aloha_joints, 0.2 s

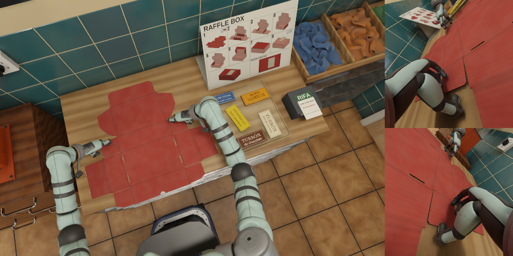R joints 47 26 -4 74 96 -101 -22, 591 -175 4, 5 13 -99, 36 92 14, 29, tips 13 11 90, 13 68 91, 5 37 62. L joints 46 25 -4 75 95 -101 -20, 587 173 3, 5 -13 -99, -37 92 -14, 28, tips 13 -11 90, 13 -68 91, 6 -36 62. Torso joints 229. Base. Camera 256 -112 1010, 28 -10 -95, -33 -94 1
[0.805, 0.436, -0.069, 1.316, 1.659, -1.758, -0.358, 0.35, 0.013, -0.011, 0.090, 0.013, -0.068, 0.091, 0.006, -0.036, 0.062, 0.824, 0.446, -0.078, 1.284, 1.678, -1.755, -0.379, 0.35, 0.013, 0.011, 0.090, 0.013, 0.068, 0.091, 0.005, 0.037, 0.062, 0.229, 0.000, 0.000, 0.000]

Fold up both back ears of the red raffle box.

[0.816, 0.405, -0.087, 1.328, 1.622, -1.744, -0.331, 0.34, 0.013, -0.011, 0.090, 0.013, -0.068, 0.091, 0.006, -0.036, 0.063, 0.832, 0.420, -0.103, 1.302, 1.643, -1.735, -0.349, 0.35, 0.013, 0.011, 0.091, 0.013, 0.068, 0.092, 0.005, 0.037, 0.062, 0.229, 0.000, 0.000, 0.000]
